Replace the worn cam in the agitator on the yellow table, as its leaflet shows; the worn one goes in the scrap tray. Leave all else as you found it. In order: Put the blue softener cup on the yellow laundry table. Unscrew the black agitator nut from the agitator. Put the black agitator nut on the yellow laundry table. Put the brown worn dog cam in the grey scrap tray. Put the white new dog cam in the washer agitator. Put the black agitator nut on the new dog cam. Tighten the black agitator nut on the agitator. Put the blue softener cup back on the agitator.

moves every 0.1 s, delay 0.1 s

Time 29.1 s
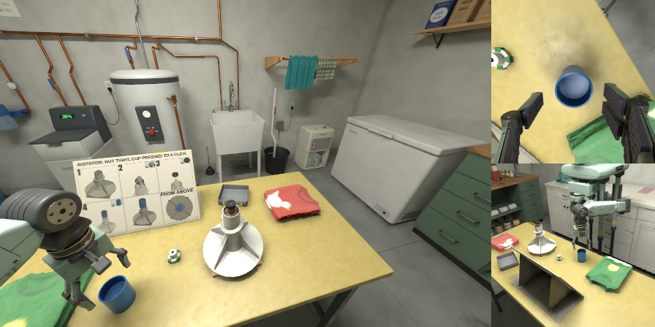C531 R414615298500600500459500409080e414569209

R509477505500502500500e503478505
R511476505500503500500e507469504
R513473506500504500500
R516472509500504500500
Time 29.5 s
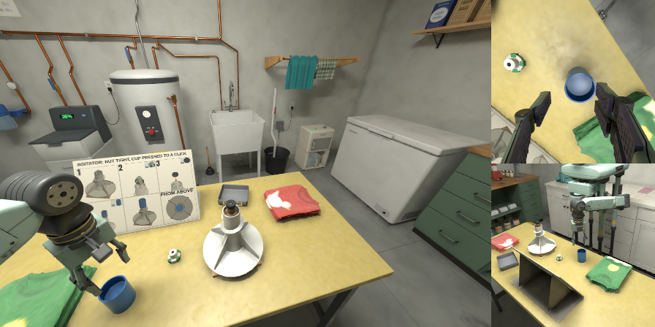C531 R418606300500600500456500410060e415561211

R517474510500504500500
R518476511500505500484
R520478511500505499500
R524479513500506499500e501484517
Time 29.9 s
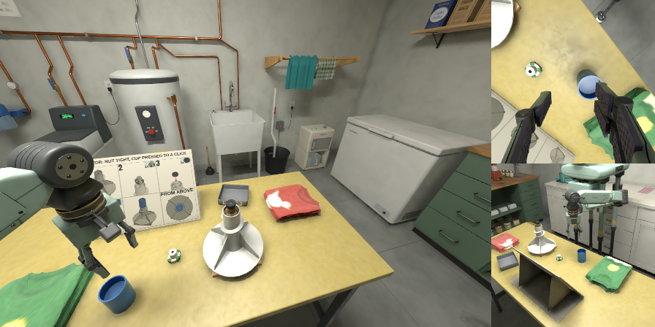C531 R425595304499600500450499413056e415554216

R528478515500507500500
R531477517500507500500e498489526
R533479518500507500500e495495532
R534481519500507499500e495496535
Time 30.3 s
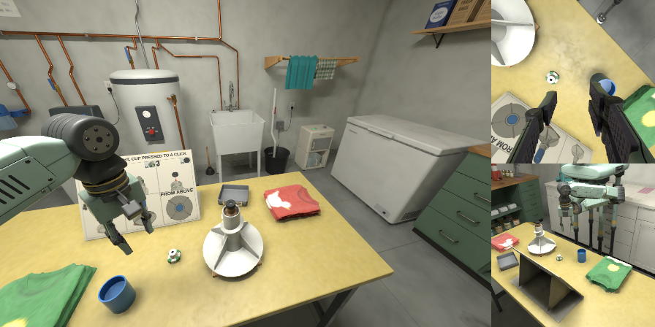C531 R437586310499600500442500418044e415548225

R537483520500508500500e496497539
R538485520500508500500
R538488519500507500500e502494539
R538490520500507499500
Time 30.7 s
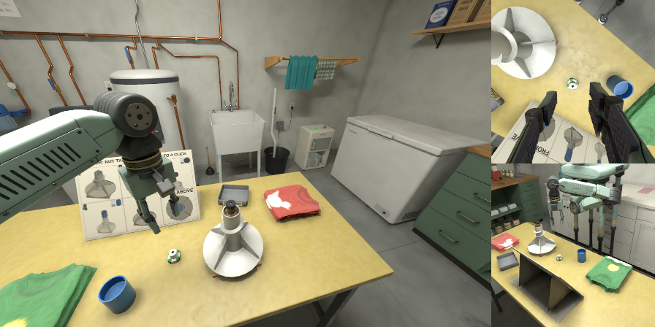C531 R452579319499600500434499425044e414546240

R537494518500507499500
R537497518500507500500
R534500516500506500500
R532501516500505499500
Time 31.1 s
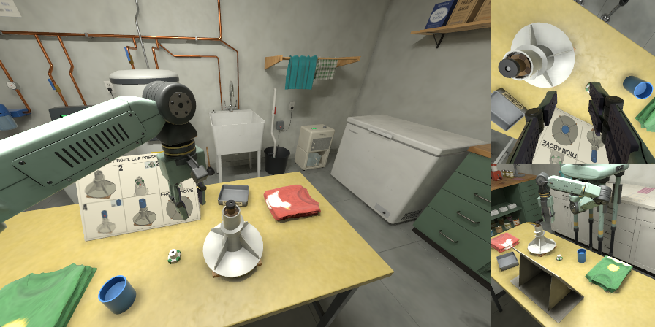C531 R467577326499600499427499432044e417542255

R530502515501505499500
R529503513501504500500e507502529
R528504511501504500500e506509533
R527506511500504499500
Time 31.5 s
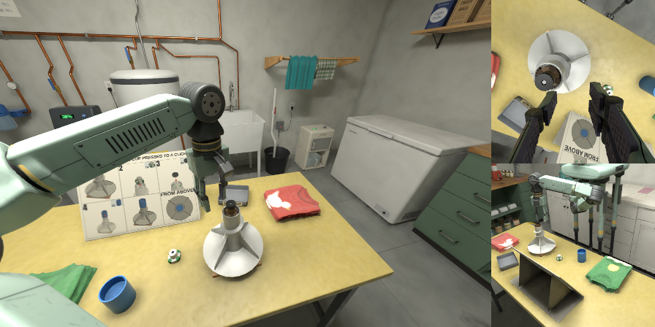C531 R479578332499600500422499437044e420541267

R524506510500504499500
R520505508500503500500
R512503505
hold
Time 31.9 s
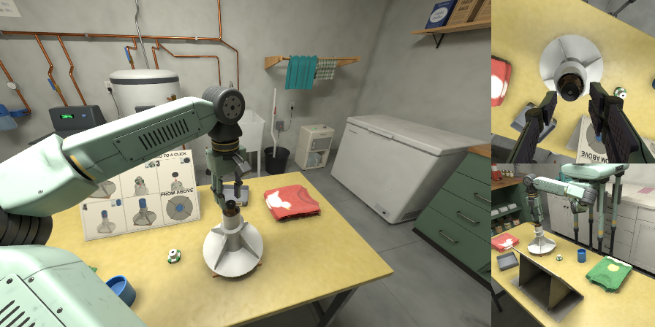C531 R488580336499600499419499441044e424542277

hold
hold
R500504499500500500503
R499508499500500500496
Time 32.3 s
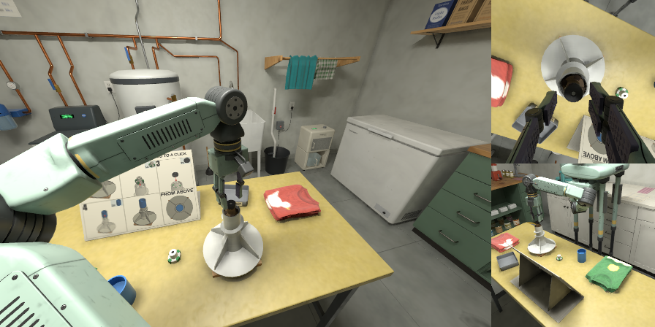C531 R489580336499600500419499441044e424542278

R499510499
R499510500500500500494
R499509500500500500504
R499506500
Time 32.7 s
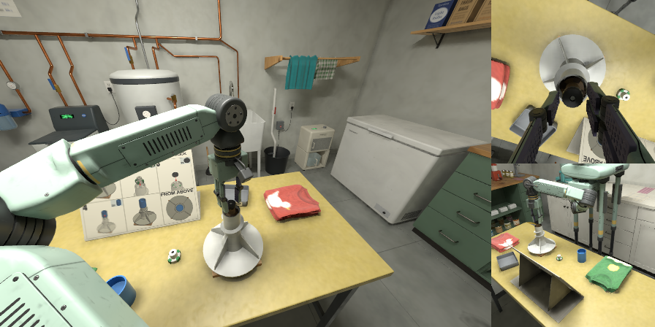C531 R488585336499600500419499441038e423543278

hold
hold
R500500500500500500486
hold
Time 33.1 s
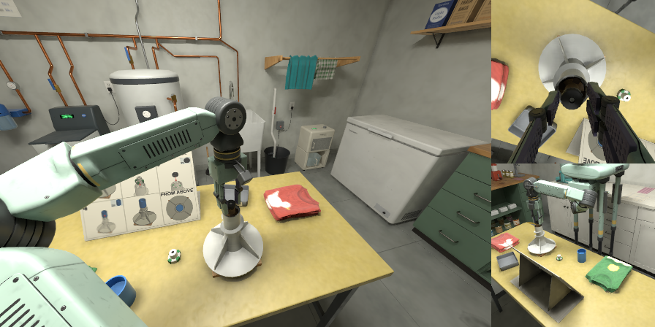C531 R488586336499600500419499441036e423544278

hold
hold
hold
hold
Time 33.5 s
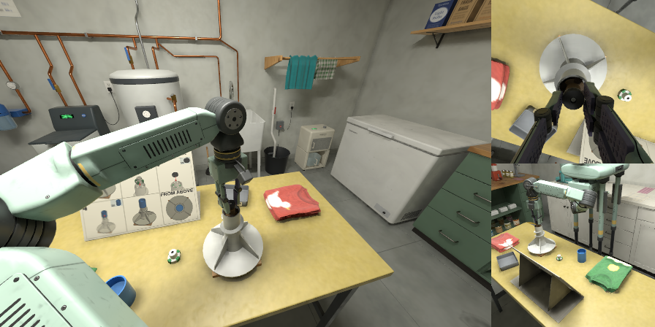C531 R489586336500600500419500441028e423544278

R499500499
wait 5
R499500499500500500490
hold
R500500500
hold
hold
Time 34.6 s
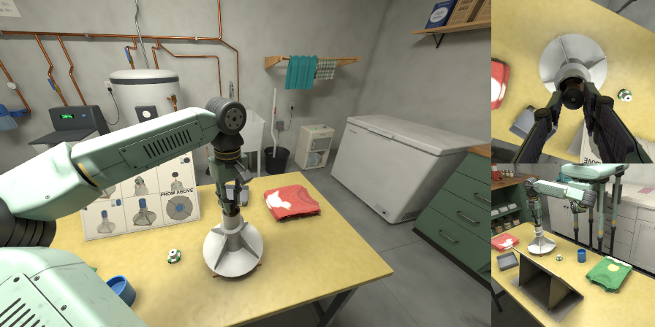C531 R489586336500600500419500441028e423544278

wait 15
R500500500500497500500
R500500500500491500500
R500500500500485500500
R500500500500483500500
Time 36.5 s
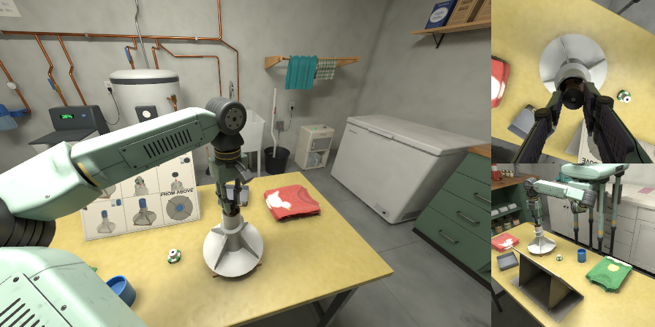C531 R489586336500600500422500437028e423543278

R500500500500483500500
R500500500500483500500
R500500500500483500500
R500500500500483500500
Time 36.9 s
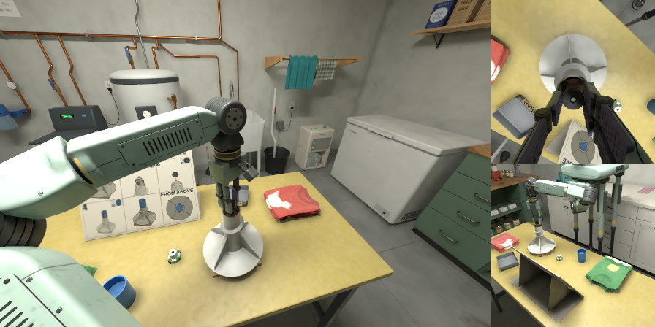C531 R489586336500600500439500421028e424540276

R500500500500483500500
R500500500500483500500
R500500500500483500500
R500500500500483500500
